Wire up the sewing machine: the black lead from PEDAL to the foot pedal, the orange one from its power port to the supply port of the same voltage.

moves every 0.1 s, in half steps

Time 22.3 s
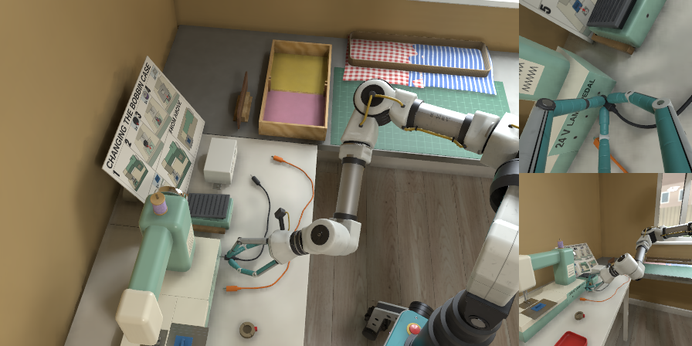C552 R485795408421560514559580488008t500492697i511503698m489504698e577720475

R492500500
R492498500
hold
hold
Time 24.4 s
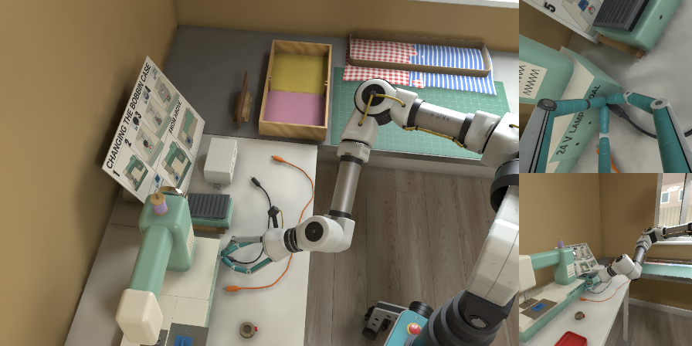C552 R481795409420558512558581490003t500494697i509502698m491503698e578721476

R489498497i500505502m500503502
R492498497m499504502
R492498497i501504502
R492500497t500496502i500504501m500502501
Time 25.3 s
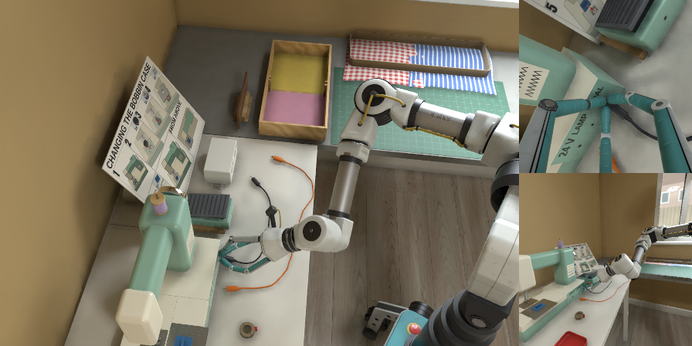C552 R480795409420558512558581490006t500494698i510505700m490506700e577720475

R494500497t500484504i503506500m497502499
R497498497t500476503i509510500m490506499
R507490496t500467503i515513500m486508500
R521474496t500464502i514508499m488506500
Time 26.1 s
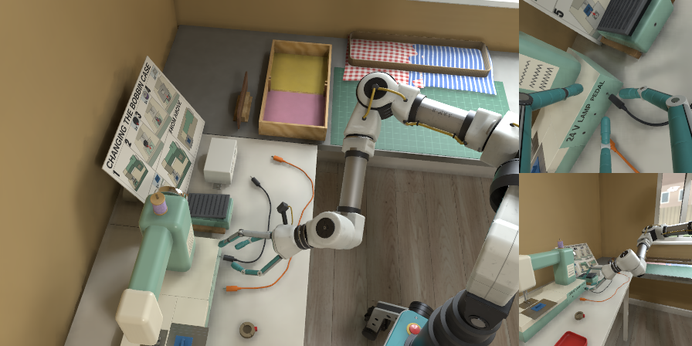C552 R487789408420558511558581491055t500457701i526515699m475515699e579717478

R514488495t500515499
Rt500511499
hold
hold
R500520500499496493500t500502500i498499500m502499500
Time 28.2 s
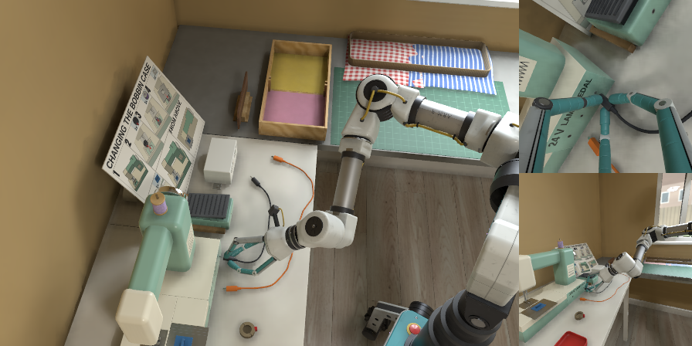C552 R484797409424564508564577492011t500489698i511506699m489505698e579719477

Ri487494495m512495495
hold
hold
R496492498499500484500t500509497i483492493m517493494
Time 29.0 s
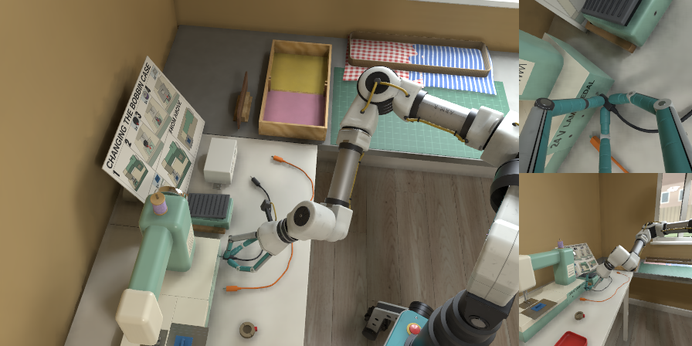C552 R484796409433574506573567492008t500492697i511506698m490505698e578712477

R493500501m520492491
R490500501
R490500501
R489500500i478491491m520493492
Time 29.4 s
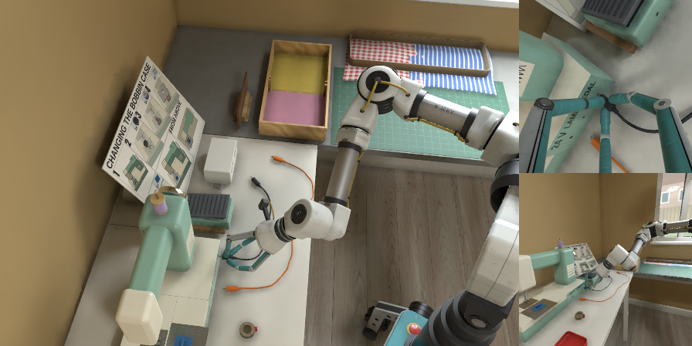C552 R483796409434575506574567491008t500492696i511506698m491505698e577711476

R490500498
R490500498
R489500500t500505499i479492491m521493491
R487500501
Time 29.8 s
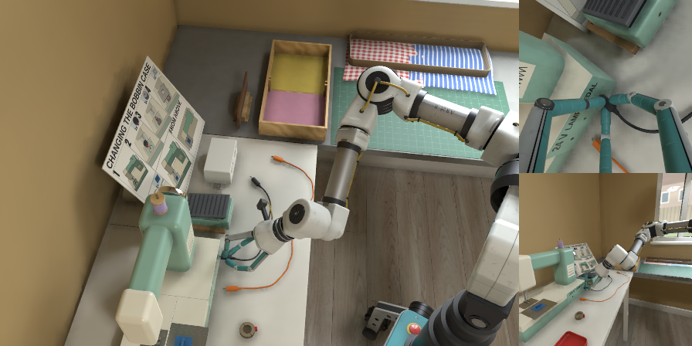C552 R482796409434575506574566491008t500493696i510507698m490506698e577711476

R484500501
R484500501
R483502502
R483502502t500502500m522491491
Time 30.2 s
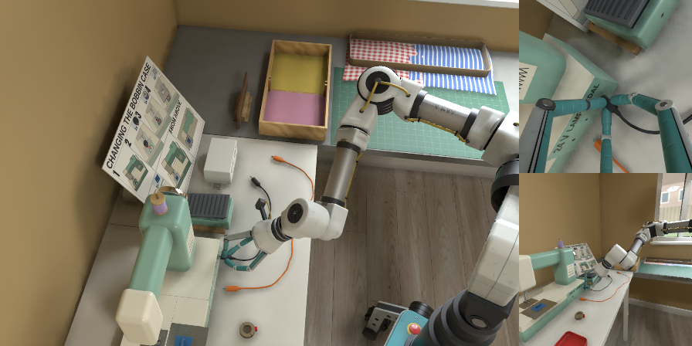C552 R481796409434575506574566491008t500495695i511509698m491507698e577711475

R483502502
hold
Rt500500501i478490491m522493491
hold
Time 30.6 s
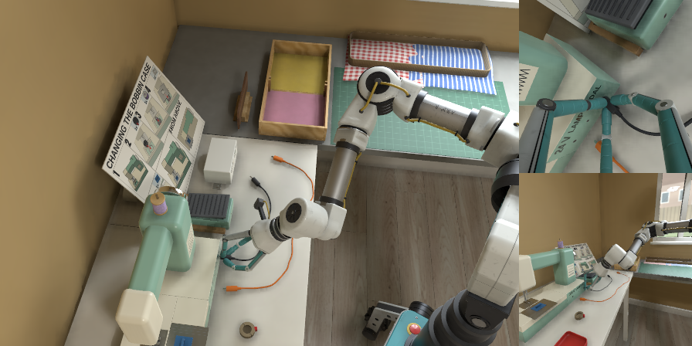C552 R481795409434575506574566492007t500496696i511509698m491508698e576711475

hold
R486502502
R484502504t500499501i478491491m522494491
R483502505
R483502505
R483502505i477490491
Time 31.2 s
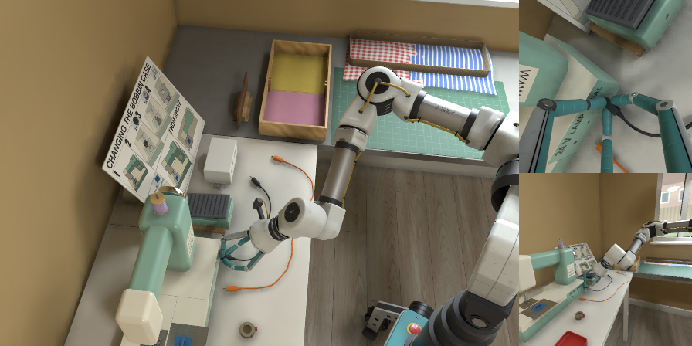C552 R480795409434575506575566492008t500495696i511509698m491508698e576711475

R484500504m522494492
Rt500499501
Ri477491491
hold
R487502504t500498501
Ri476491490
hold
Rt500499501i488495496m511496497
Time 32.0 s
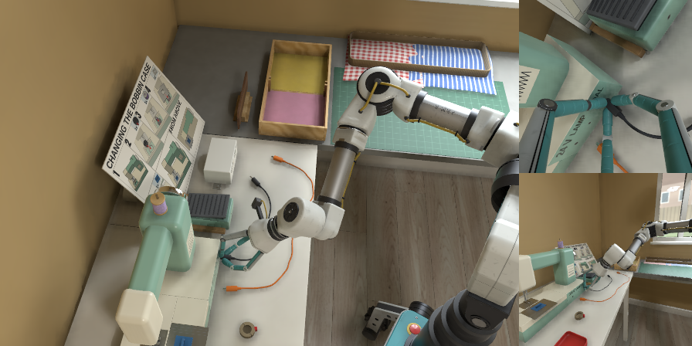C552 R479795409434575506575566491008t500496696i511510698m491509698e576711475

R486502502t500499500i500500501m501500500
Ri501500500m499500500
Rt500496501i501500500m499501500
Rt500494502i500500499
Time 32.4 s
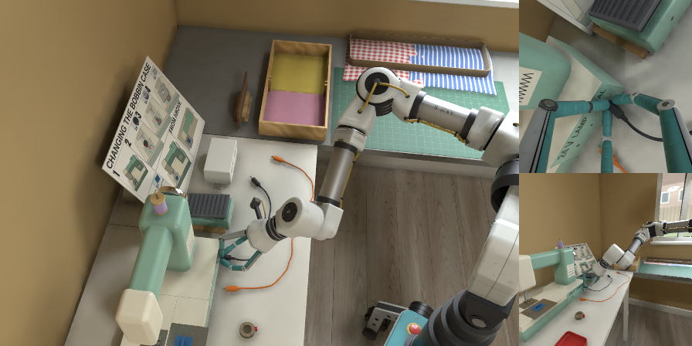C552 R478795410434575506574566491008t500500694i513511699m489510698e576711474

Rt500493503
R496502501t500485504i504502500m496502500
R500498500t500476506i508503500m491503500
R506490500t500474507i506501501m494502501e501488501
R510478499t500465507i508502501m492503501
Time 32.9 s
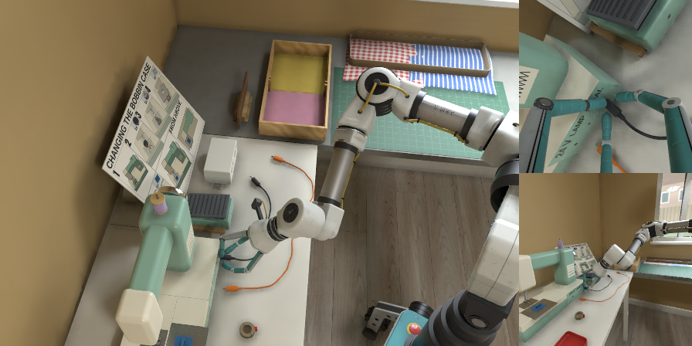C552 R480796409434575506575566491022t500493694i520513699m481513699e576711475

R517464498t500461506m493502500
R524454496t500463506m495501500
R521454496t500468505i501500500
R511468497t500474504
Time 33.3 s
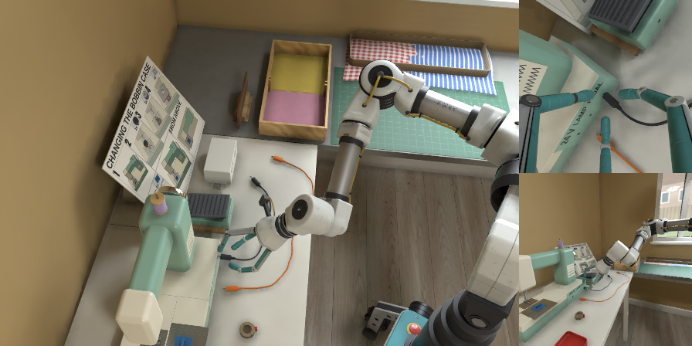C552 R484791409434575506574566491043t500473698i525515700m475514699e578706477

R504484499t500494501
Rt500515499
Rt500518498
hold
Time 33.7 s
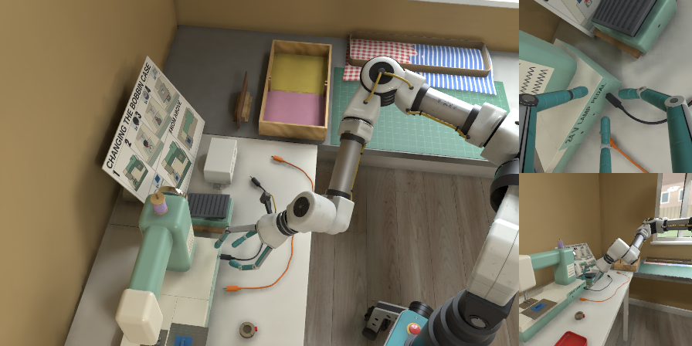C552 R484788409434575506574567491048t500467700i525514700m475514699e578705477

R503502497500500503500t500503499i497498500m502499500
R513520496504502516500t500505500i495497500m504498500
R524538494505504528500t500508500m504498500
R516544493503504527500t500505500i495497500m504498500
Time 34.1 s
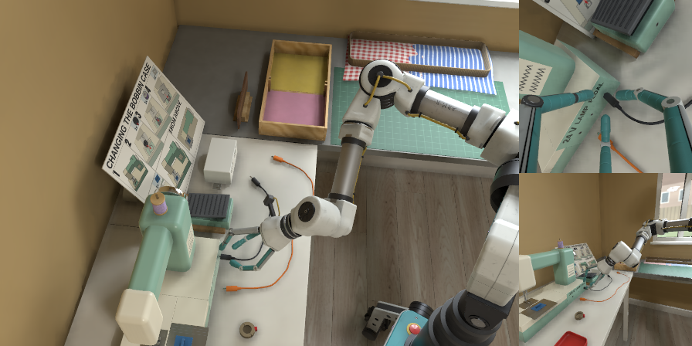C552 R485790409431572507571570492038t500473700i521512700m478513699e578709478

R496534496t500505500i495497500m504498500
R480522499t500505500m504498500
R477516499t500505500m504498500
R486510500t500502499i497498499
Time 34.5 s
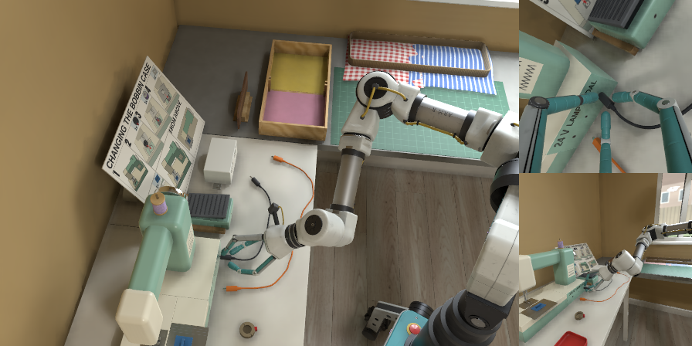C552 R484795409424565509564576491024t500482699i516509700m483510699e578716477

Rt500506498i491495497m507495498
Rt500501500i499499500m500499500
Rt500503500i496498499m504497499
Rt500506498i492495497m508496497
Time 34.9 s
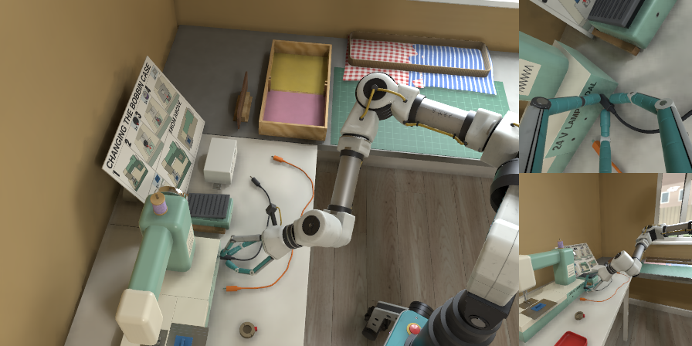C552 R483796409424565509564576491016t500485699i512507699m487507698e578717476

Rt500510497i488493496m512494496
Ri488494496m511494496
Rt500503500i490496497m509496498
Rm509496497
Rt500503499i489496496
Rm510496496
hold
Rt500504499i488495496m511496496
hold
R500500497501500501500t500508497i482492493m517493493
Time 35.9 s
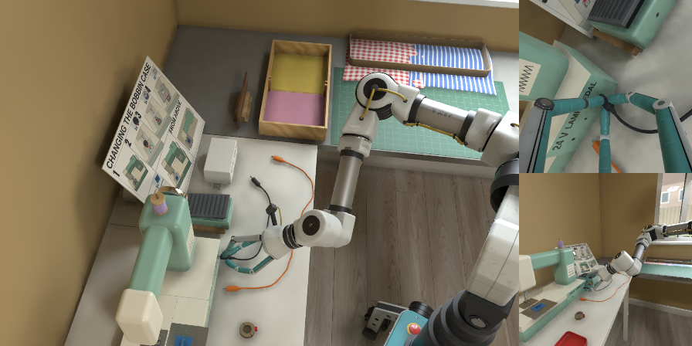C552 R483796409424565509564576491009t500491697i510505698m489505698e578717477

R503500497500498503500t500509497i481491492m518492493
hold
R501500499500498503500m518492492
R499500499i481492492
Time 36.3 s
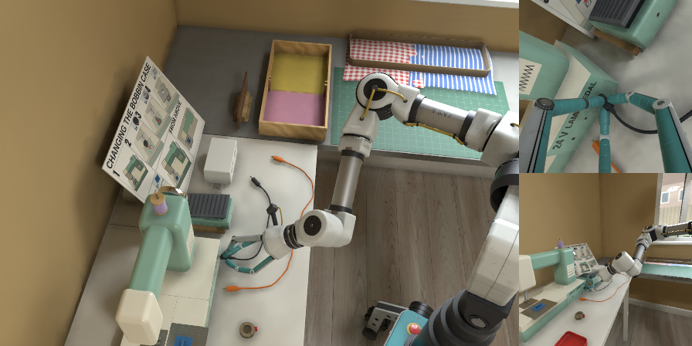C552 R483796409423563508563577492008t500492697i510504698m490505698e578717477

R494500500m519493492
R493500501
R490500501
R489500500
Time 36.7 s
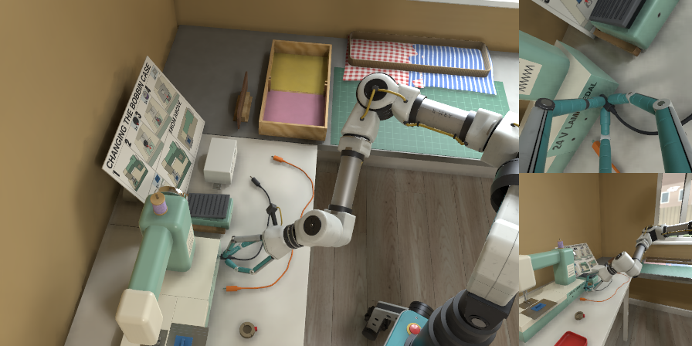C552 R482796409423563508563578492007t500493696i510505698m490506698e578718477

R486500500t500506498i480492491
R484500501
R483500500
R482500501
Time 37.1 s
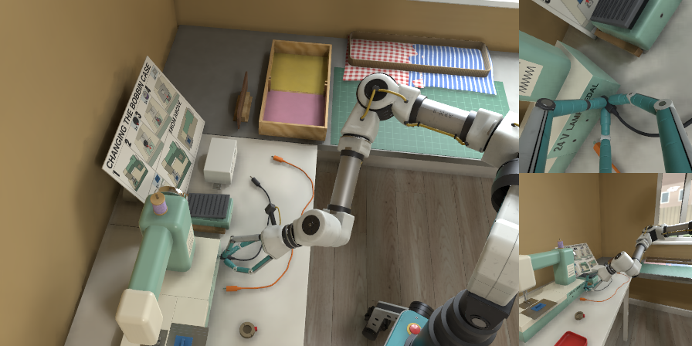C552 R482796409423563508563577492006t500495695i510506698m490506698e578718477

R482502501t500502500m520492492
R482502501
hold
hold
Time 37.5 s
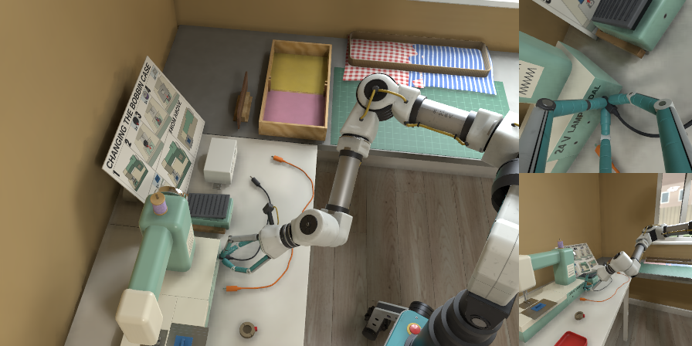C552 R480796409423563508563577492006t500496695i510506698m490506697e578717476

Ri479492492m521493491
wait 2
R494504500i479493492m521494492
R497504500
R504504499
R507504499
R507504499t500501500i478493491m522495491
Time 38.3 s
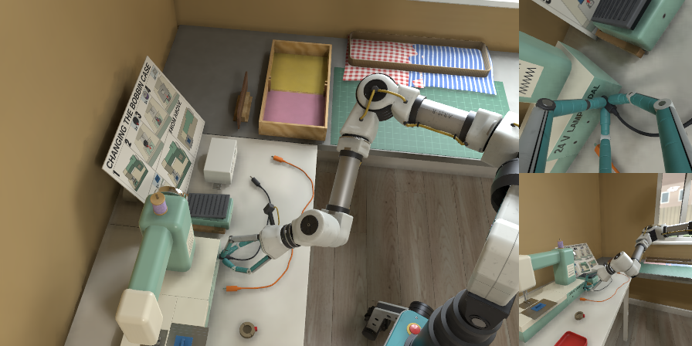C552 R481796409423563508562578492006t500494696i510505698m490505698e578718476

R507504499i476493490
hold
hold
hold
Rt500501500i488497496m512498496
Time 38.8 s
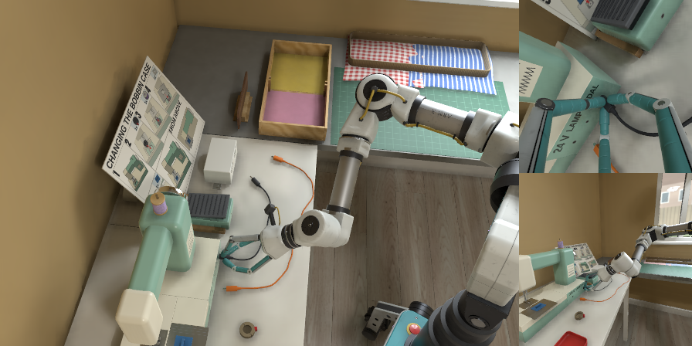C552 R481796410423563508562578492007t500493696i510504698m489504698e578718477

R503502500t500501500i500501500m501500500
R506500500t500499500i501501500m499501500
R510496499i500501500m500501500
R517490498i500501500
R524480494t500499500i501501500m500501500
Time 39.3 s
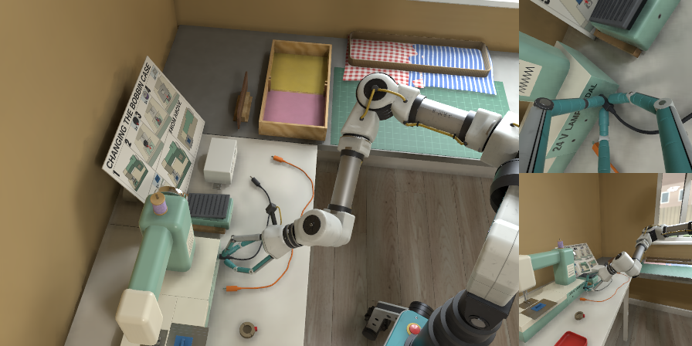C552 R483796410423563508563578492010t500491696i511505698m487505698e579718478

R536468491t500491501i507504500m494505500
R540464490t500483502i512508501m486510500
R533470491t500485502i511507501m489508501
Rt500491502i506505501m495504501
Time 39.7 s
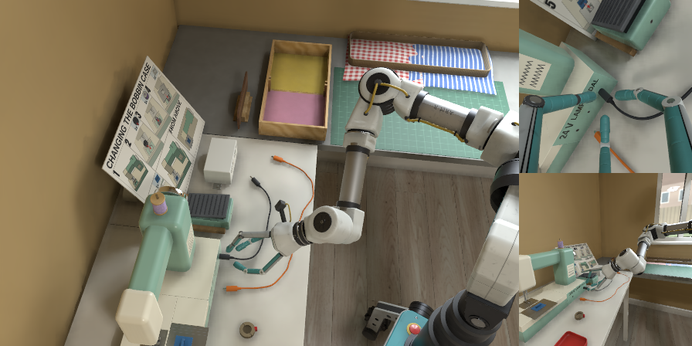C552 R488791409423563508563578492039t500475698i522512699m475513699e580715479

Rt500496501
Ri501501500
hold
hold
R505484514500508497500
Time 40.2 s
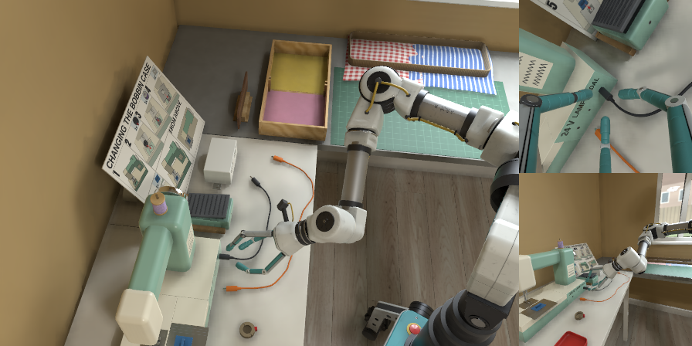C552 R489790408423563508563578492044t500471699i525514699m475514699e580714480

R510470534500516497500
R521460563499526496500e519466526
R530464587499532496500e529468536
R537476603499536496500
